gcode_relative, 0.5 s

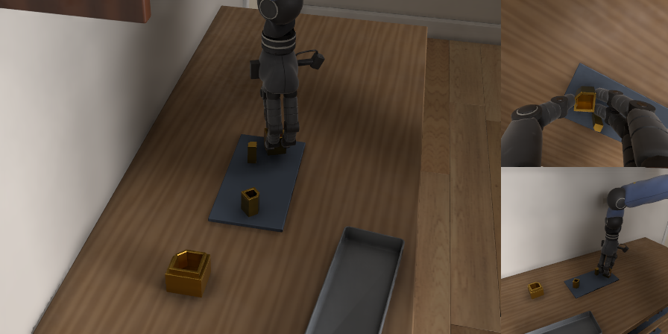R 668 -352 52, 0 0 -100, -27 96 0, 30, tips 0 -26 176, 15 27 178, -15 26 178. Camera 635 784 833, 6 -79 -61, -100 -8 1

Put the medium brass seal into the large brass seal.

G91 G1 X2.4 Y8.3 Z48.6 A-0.5 B0.3 C0.8 S15.6
